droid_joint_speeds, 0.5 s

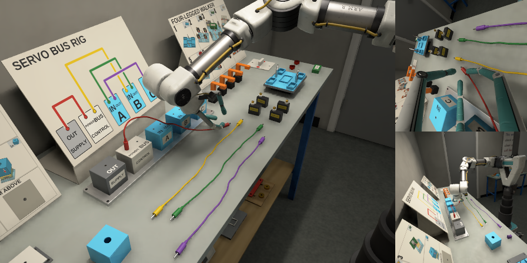R joints 100 2 -123 73 107 -109 -1, 567 -140 43, -29 -67 -68, 29 62 -73, 30, tips 0 -22 200, 19 11 199, -19 8 199. Torso joints 329. Base. Camera 214 674 610, 39 -72 -57, -88 -47 -1

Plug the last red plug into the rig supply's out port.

[-0.04, -0.01, -0.06, 0.13, -0.13, 0.05, -0.02, 0.83, 0.000, 0.000, 0.000, 0.000, 0.000, 0.000, -0.002, 0.001, 0.000, 0.000, 0.000, 0.000, 0.000]
